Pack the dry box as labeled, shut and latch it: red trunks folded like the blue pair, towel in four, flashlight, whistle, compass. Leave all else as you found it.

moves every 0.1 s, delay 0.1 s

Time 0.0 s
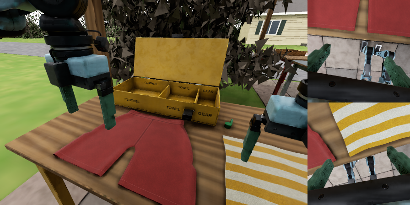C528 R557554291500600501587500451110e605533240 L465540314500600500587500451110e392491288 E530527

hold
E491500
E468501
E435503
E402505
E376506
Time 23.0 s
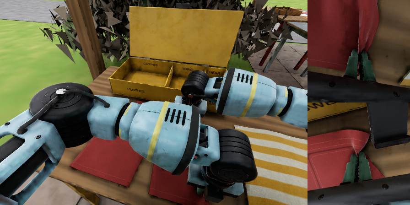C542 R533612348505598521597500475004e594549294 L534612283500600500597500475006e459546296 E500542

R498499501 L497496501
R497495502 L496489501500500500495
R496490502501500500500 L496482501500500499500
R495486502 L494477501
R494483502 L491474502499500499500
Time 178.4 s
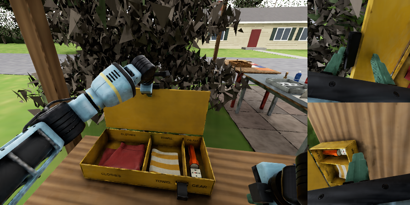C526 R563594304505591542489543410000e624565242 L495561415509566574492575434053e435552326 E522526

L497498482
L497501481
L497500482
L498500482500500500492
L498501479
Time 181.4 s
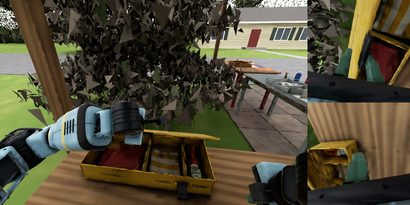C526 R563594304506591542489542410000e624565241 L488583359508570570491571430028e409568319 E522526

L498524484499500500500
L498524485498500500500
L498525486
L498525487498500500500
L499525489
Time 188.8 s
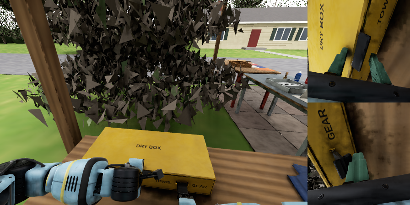C526 R526639326510561579492579439000e584563274 L486625345508573568491568428045e404587310 E522526

R500488499
R499488499
R500489501
R500488503
R501489506
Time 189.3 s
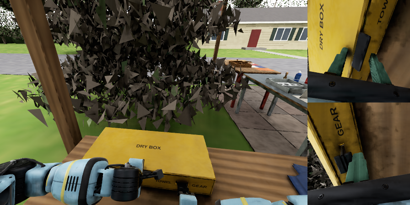C526 R526633326510561578492579439000e585558274 L487625345508573568491568428045e404587310 E522526

R501490507
R501491507
R501492508
R501494508
R501495507
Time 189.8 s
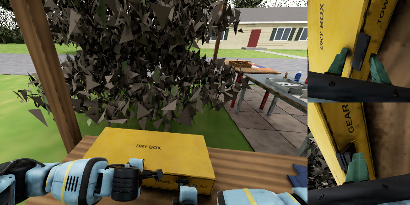C526 R527628329510561579492579439000e586554274 L487625345508573568491568428045e404587310 E522526

R501497505
hold
hold
hold
R500499502
R500497504
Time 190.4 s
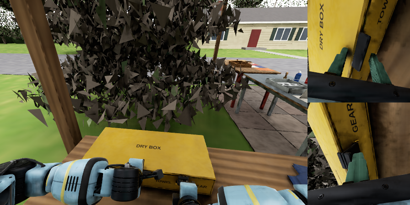C526 R527627331510561579492579439000e586553274 L487625345508573568491568428045e404587310 E522526

R500497505
R500497505
R501498505
R501498505
R501498505
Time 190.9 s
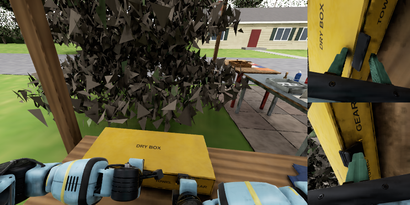C526 R527625333510561579493579439000e586552274 L487625345508573568491568428045e404587310 E522526

R501498505
R501499504
R501500504
R500500503
hold
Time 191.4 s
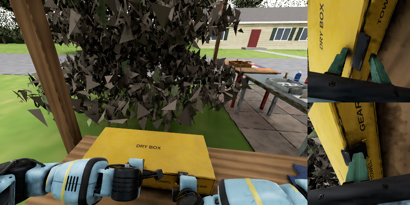C526 R527624335510561578492579439000e586551274 L487625345508573568491568428045e404587310 E522526

hold
hold
R500500502
R500500503
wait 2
R500501500
R500501496
R499500490e500497500
R499499486
R499494483 L500503500
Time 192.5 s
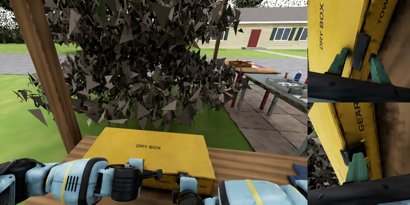C526 R527624333510561579492579439000e586551274 L487625345508573568491568428045e404587310 E522526

R499489480500500500524 L500501501
R498485478 L500498502
R499483477500500500540 L500496502
R500481478500500500540 L500494503
R501480479499500500540e503484497 L500494503
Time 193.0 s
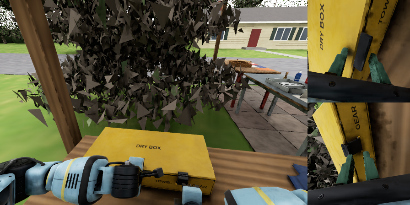C526 R527618321509561579493579440028e589547272 L486624346508574567491567426044e404586310 E522526

R501482481499500500540 L500495503
R502485484500501500540 L500496503
R502487488500501500539 L500497502
R501489491 L500496502
R500493494 L500497502
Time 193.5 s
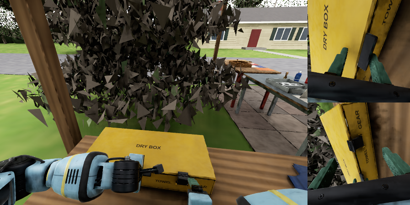C526 R527608312510561578492579439100e591540271 L486622347508575566491567426044e404585311 E522526

R499495497 L500496502
R500498498
R500500499
L500496502
hold
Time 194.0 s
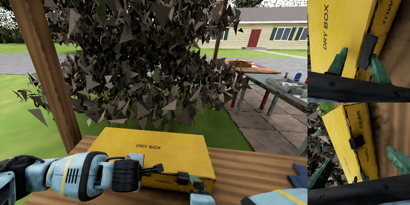C526 R527606310510561578492579439110e592539270 L486622346508575566491566426045e404585311 E522526

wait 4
R500501499
hold
hold
hold
L500500500
L499502497501500500513
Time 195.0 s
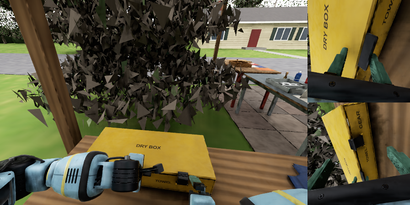C526 R527606310510561578492579439110e592539270 L486622346508575566491566426045e404585311 E522526

L499501494
L498497491500500500531
L497492489
L496487487500500500521
L495482487
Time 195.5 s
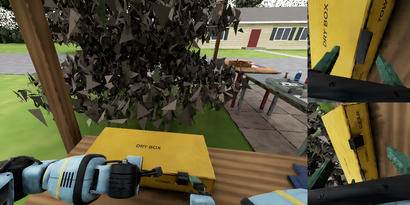C526 R527606310510562578492579439110e592539270 L485620342508574566491567426082e403585310 E522526

L495478487498500501520e498489504
L495474488496500501500e500486506
L495472490496500501500e500486506
L494473492494500501500e500487506
L494473494493500501500e500485507
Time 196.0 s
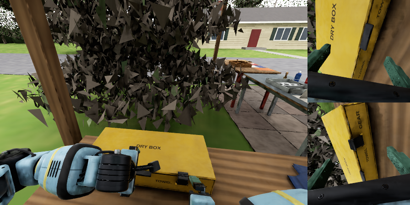C526 R527606310510562578492579439110e592539271 L483607336507578563490563423110e402580312 E522526

L494475495493500501500e500481507
L495477496494500501500e498477507
L496481498495499501500e499479505
L498488499e500485504
L500493499499500500500
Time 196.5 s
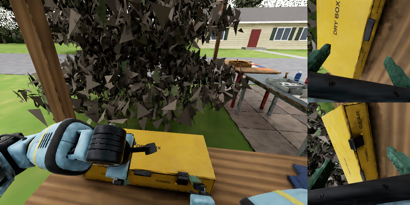C526 R527606310510561578492579439110e592539271 L480595334506584554489554417110e402570316 E522526

hold
L500499500
hold
hold
hold
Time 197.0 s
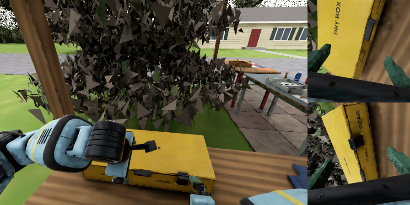C526 R527606310510561578492579439110e592539270 L480593333506584553489553416110e402568316 E522526

hold
hold
hold
hold
hold
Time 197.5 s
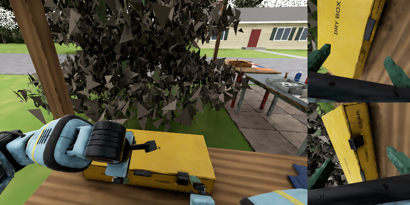C526 R527606310510561578492579439110e592539270 L480593333506584553489554416110e402568316 E522526

done
